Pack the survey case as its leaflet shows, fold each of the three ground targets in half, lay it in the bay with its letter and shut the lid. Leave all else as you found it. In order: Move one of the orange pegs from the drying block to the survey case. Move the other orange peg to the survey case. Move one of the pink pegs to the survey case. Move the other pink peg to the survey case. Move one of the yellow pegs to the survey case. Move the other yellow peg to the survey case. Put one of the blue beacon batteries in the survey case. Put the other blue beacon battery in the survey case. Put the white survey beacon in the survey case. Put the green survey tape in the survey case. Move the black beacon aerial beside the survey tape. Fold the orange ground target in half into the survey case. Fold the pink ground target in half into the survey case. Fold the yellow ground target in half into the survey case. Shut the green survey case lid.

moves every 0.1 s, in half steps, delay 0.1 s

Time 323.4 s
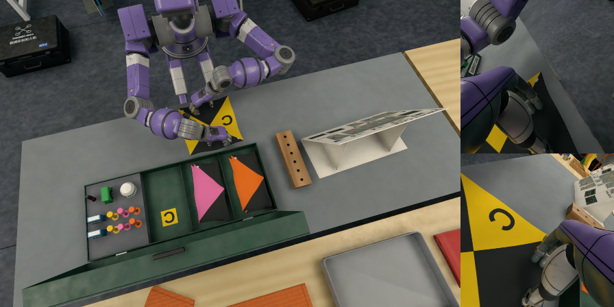C568 R481751368501600500596499527048t511505625i521567625m504568625r487568622e398724394 L460751412498600499596502527053t510501625i521433625m504432625r487433621e551716447

Lt502487501
Lt502487501
Lt503487500
Lt503487500
hold
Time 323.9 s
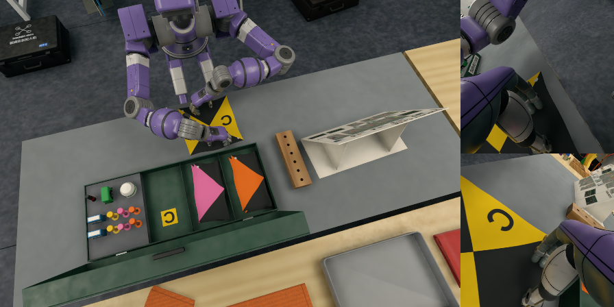C568 R481751368501600500596499527048t511505625i521567625m504568625r487568622e398724394 L460751412499600499596501527045t511492625i521432626m504432625r487433621e551715446

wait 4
L500508500502500500500
R502508500500500500500 L502508500
R500508500 L504508503
R498508500502500500500t502511500 L506508503
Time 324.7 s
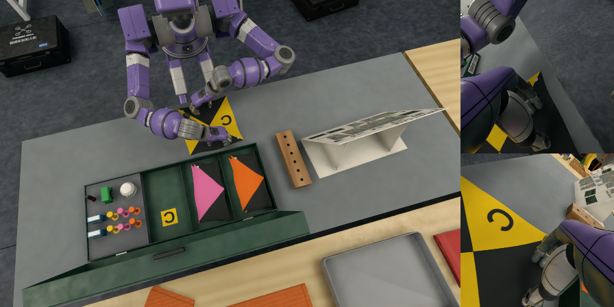C568 R481751368501600500596499527048t511505626i521567625m504568625r487568622e398724394 L460751412499600500596501527043t512490625i521432626m504432625r487433621e551715446

R494508499502500500500 L506508503500500498500t502493500
R494508501t502510500 L508510503
R492508499t502510500 L508510503t502494500
R492508499t503510500 L510508504
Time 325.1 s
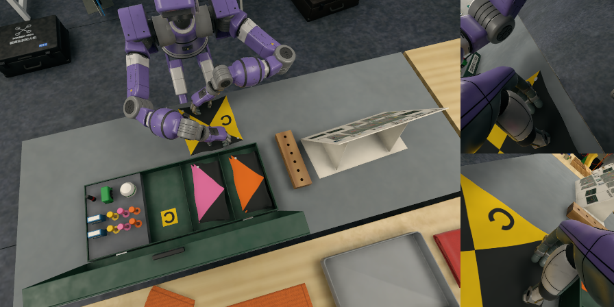C568 R480751368500600500596500527043t511511625i521567625m504569626r487568622e397724394 L461751412499600499596501527039t512484625i521429626m504432625r487433621e552715447

R492508499t503509499 L510508504
R494508499t503508499 L510508504t502496500
R494508499t503507499 L512508504t502495500
R492508499 L512510502t502494499
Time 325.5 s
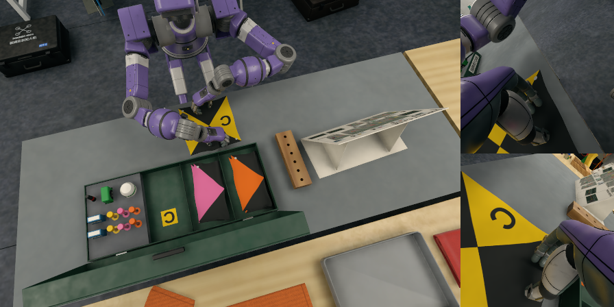C568 R478751367500600500596500527036t512517625i521567625m504569626r487568622e396724394 L462750412499600499596501527036t513480625i521427626m504432625r487433621e553715449

R490508498 L510510502t502495499
R490508498 L510510502
R490508496 L512510502t501498500
R490508496 L514510504
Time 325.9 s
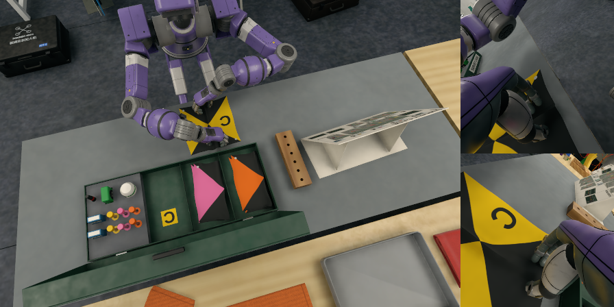C568 R477751367501600500596499528032t513521624i521567625m504570626r487568622e395725395 L463751412498600499596502527032t514475624i521425627m504432625r487433621e553715449

R490508496t501500500 L512510504t501499500
R490508496 L510510502
L510510502
R494508499
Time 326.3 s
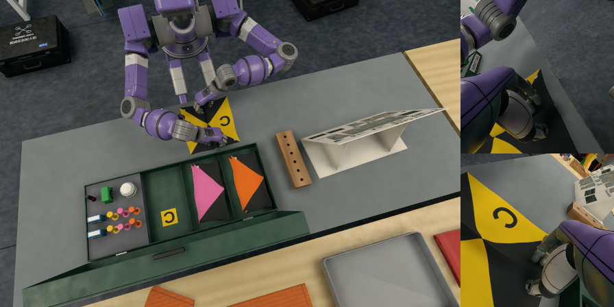C568 R476751367501600500596499528031t514523624i521567625m504571626r487568622e394725395 L465751413498600499596502527030t515473624i521423627m504432625r487433621e554715451

hold
hold
R496508497
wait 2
Lt500494500
Lt500495500
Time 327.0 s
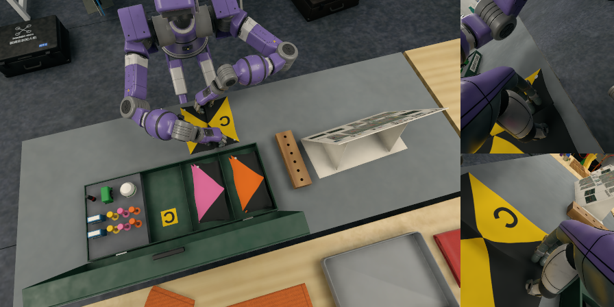C568 R475751367502600500596499528031t514523624i521567625m504571626r487568622e394725395 L465751413498600499596502527030t515472624i521423627m504432625r487433621e554715451

Lt500495500
Lt501494500
hold
Lt501494499
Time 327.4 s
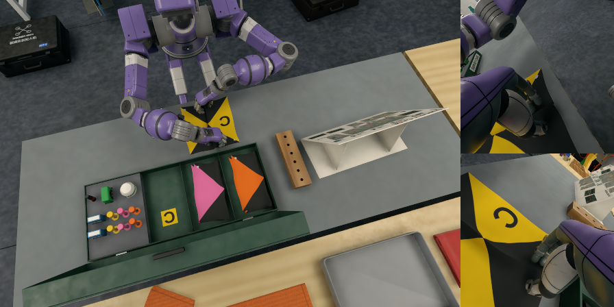C568 R475751367501600500596499528031t514523624i521567625m504571626r487568622e394725395 L465750413499600499596502527025t515469625i521424627m504432625r487433621e555715451

Lt501495499
hold
hold
hold
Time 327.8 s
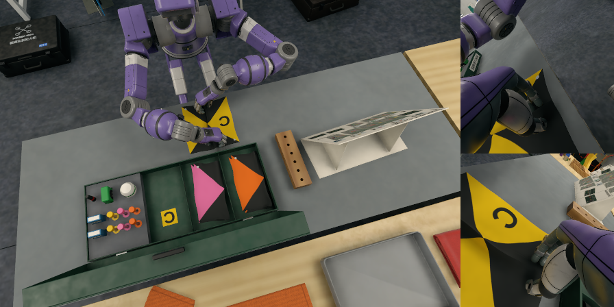C568 R475751367501600500596499528031t514523624i521567625m504571626r487568622e394725395 L465751413498600499596502527019t516464624i521427626m504432625r487433621e554715451

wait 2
L506510501
hold
L506508503
L508508503
L508508501
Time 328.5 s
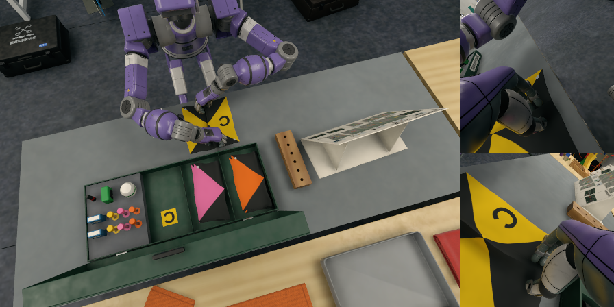C568 R475751367502600500596499528031t514523624i521567625m504571626r487568622e394725395 L465751413498600499596502527019t516464624i521426626m504432625r487433621e555715451

L508510501
L508510501
L510508502
hold
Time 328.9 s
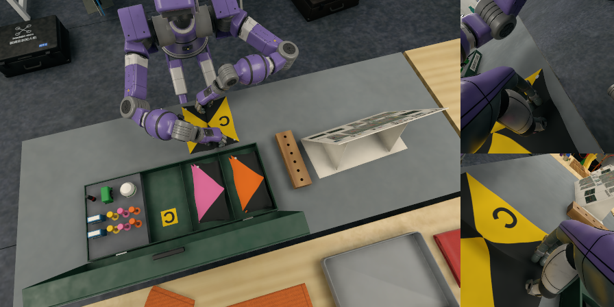C568 R475751367502600500596499528031t514523624i521567625m504571626r487568622e394725395 L466751413498600499596502527020t516463624i521424627m504432625r487433621e555715452

L508508501
L508508501
L508508501
L508508501
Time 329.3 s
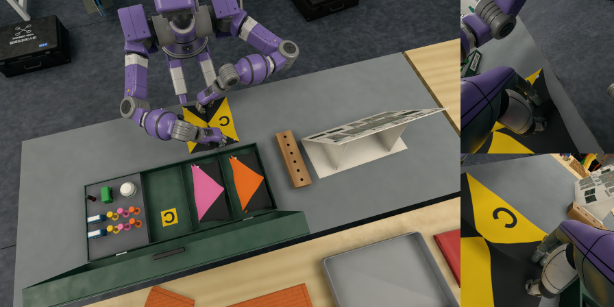C568 R475751367502600500596499528031t514523624i521567625m504571626r487568622e394725395 L467750414498600499596502527020t516463624i521424627m504432625r487433621e556715453

hold
hold
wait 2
Rt501504500i500495500m500499499r500494500 Lt499498500i500506498m500505500r500504500
R498508500 L502506500
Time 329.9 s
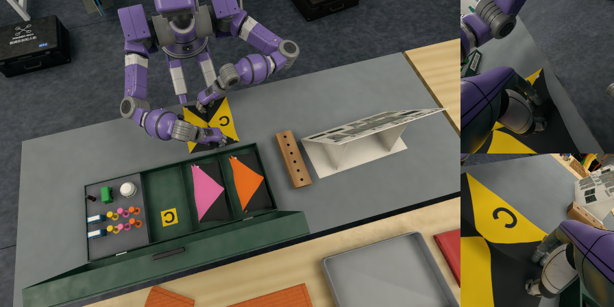C568 R475751367501600500596499528030t514524624i521566626m504571626r487567622e394725395 L467751414498600499596502527019t516463624i521424626m504433625r487433621e556715453

R500506500i500494500r500494500 Lt499498500i500505499m500505500r500504500
Rt501504500i500493499r500494500 L500504498t499497500i500501500m500505500r500504500
R502506500t501504500i500493499r500494500 L498504498m500505500r500504500
Rt500504500i500498499r500494500e498494498 L496504499t499497500m500505500r500504500
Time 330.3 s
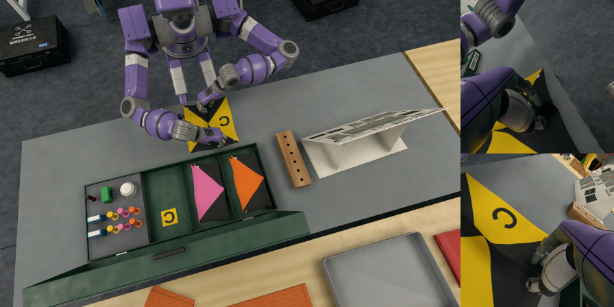C568 R476751367501600500596499527024t515527624i521562626m504570625r487558622e394725395 L467751414499600500596501527013t516462625i521427625m504440625r487439621e556715453

R500504498t500505500r500494500 L496504497t499495500m500505500r500504500
R502504498t501505500i500501500r500494500 L496506497t500499499m500505500r500504500
Rt500506500r500494499 L496506497m500505500r500504500
Rt500503499r500501500 L496504497m500506500r500504500
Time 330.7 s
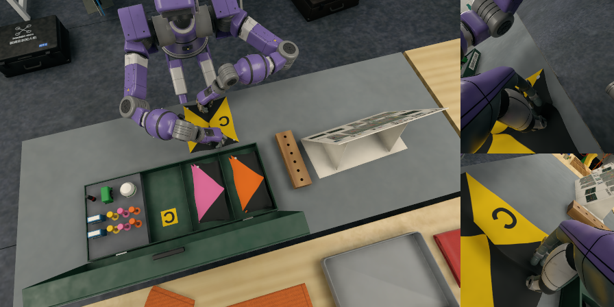C568 R476751367500600500596500527023t515528625i521562625m504570625r487551622e394724394 L467750413500600500596500527014t515464625i521427626m504445626r487444621e555715452

Rt500509498i500497499m500498500r500510500 L496504497m500506499r500504500
Rt501513496i500494498m500496499r500510500 Lt500498499i500501500m500501499r500499500
Rt501514496i500494498 L500504500t500493498i499504499m500501498r500497500
R502502500 L500502500t501489497i499506499m500502499
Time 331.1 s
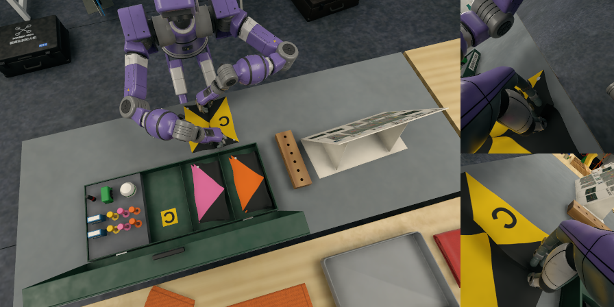C568 R476751367500600500596500527008t516539622i521557624m504568624r487560622e394724394 L466751413500600500596500527011t515463624i521427625m504447625r487445621e555715451

Rt500504499 Lt501488497i500507499m501504499
Lt501490497
R500500500r500499500
Lt500492497i500502500m500506498r500501500
Rt500503499i499497499m500499500
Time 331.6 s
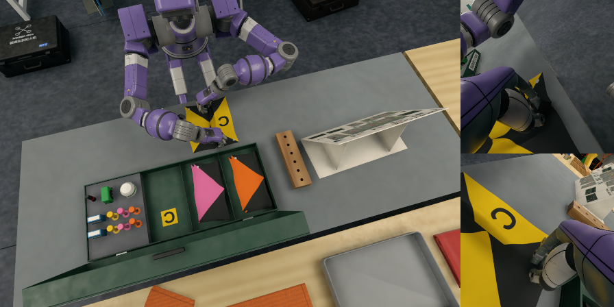C568 R476751367500600500596500527006t516541622i521557624m504567624r487560622e394724394 L466751413500600500596500527002t516457623i521435624m504447626r487444621e555715451

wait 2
R500498498t501508497i500494499m500498500 Lt501486495i500504499m501508497
R502498498t502512496i500492498m501497500 L500500498t502483493i499506498m501509496
R502496500t502512495m501497499r500499500 L500498498t502483492r500501500
Rt502513495i499491496m500497499r500498500 L500498500t501484493i500504499m500510496
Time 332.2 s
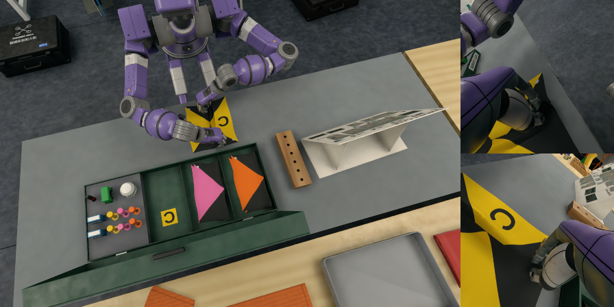C568 R476750367500600500596500527002t516542622i521556624m504564624r487559622e394724394 L466750413500600500596500527000t516455623i521439623m504446626r487444621e555715451

R500498500
hold
Rt502512495i500489496m500499500 Lt501485493m501510495r500501500
Rr500499500
hold
Rt502512495m500499500
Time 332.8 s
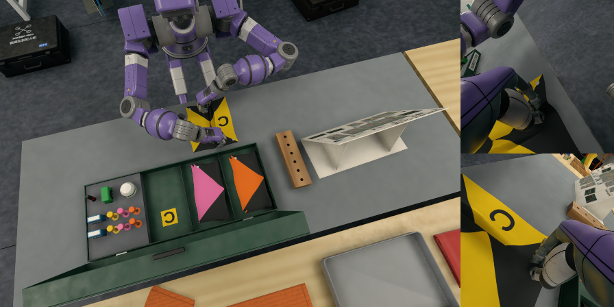C568 R476750367500600500596500527000t516543622i521557625m504560623r487557622e394723394 L466750413500600500596500527000t517453622i521438624m503447626r487446621e555715451

Lt501485493
Rt501513495
Ri499488496r500499500
R500496500 L500496500
R500492500m500499500 L500492500
R502488500t501514494r500499500 L498488500
R502482500i499487495 L498484502
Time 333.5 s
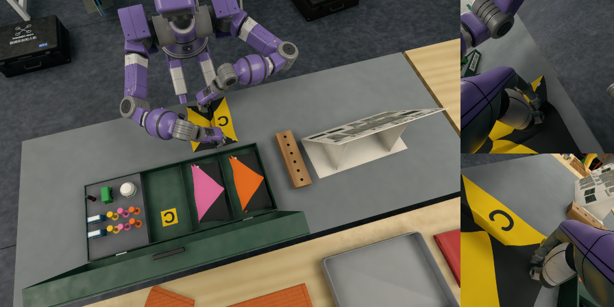C568 R476749367500600500596500527000t516544622i522557625m504560623r487556622e394723394 L466749413500600500596500527000t517453622i521438624m503448626r487446621e554714451

R502480500m500499500 L498482502
R502480502 L496482499i499505498
R502482500500502500500 L496482499
R500482500r500499500 L496480499500502500500e497484491
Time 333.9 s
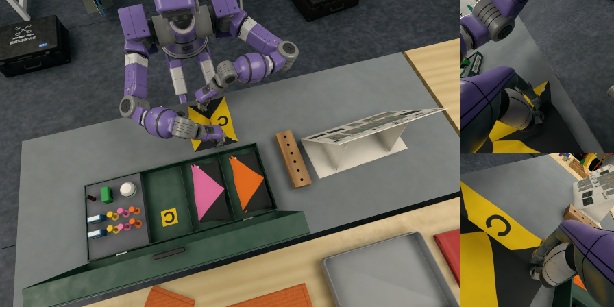C568 R476745367500600500596500527000t516544622i522556625m504560623r487555622e395721393 L465745413500600500596500527000t516453622i521438624m503448626r487446621e554712449

R500480500t502514494 L496480501i500505499e499482492
R500480500500502500500m500499499 L498480500e497486493
R502484498 L500484500
R502490498 L500490500
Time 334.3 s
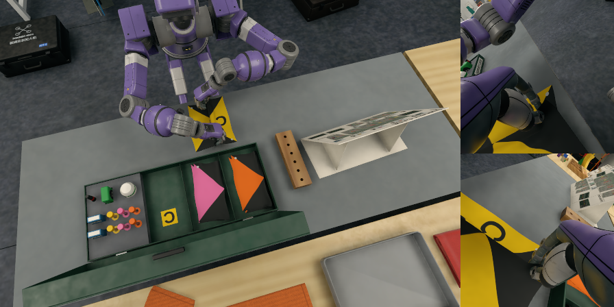C568 R477741367500600500597500526000t515544622i522556625m504559623r487554622e395719393 L465741413500600500596500526000t516453622i521438624m503448626r487446621e554709448

L500496502502502500500
R500498500
L500500500500500500500
hold
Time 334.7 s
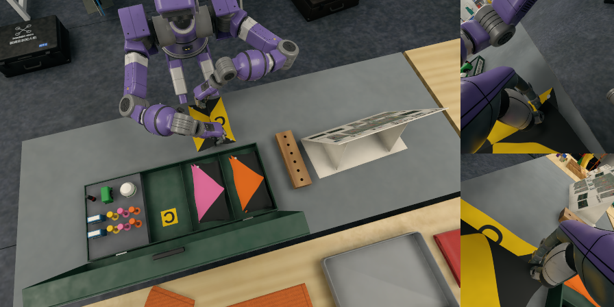C568 R477740367500600500597500526000t515544622i522556625m504559623r487554622e396719393 L465740413500600500597500525000t516453622i521438624m503448626r487446621e554709448

hold
R498496498500500502500 L500496500
R498490498 L498488500
R500480500500500502500 L498478500
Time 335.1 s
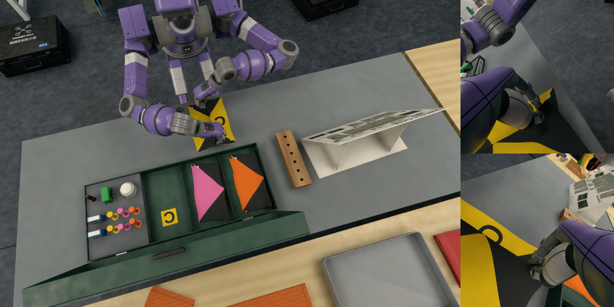C568 R477739367500600500597500526000t515544622i522556625m504559623r487554622e396718392 L465740413500600500597500526000t516453622i521438624m503448626r487446621e554709448

R500472502500500502500 L500470500
R502464502500500502500 L500462500
R500460500499500504500 L500458500
R500458500 L500456500
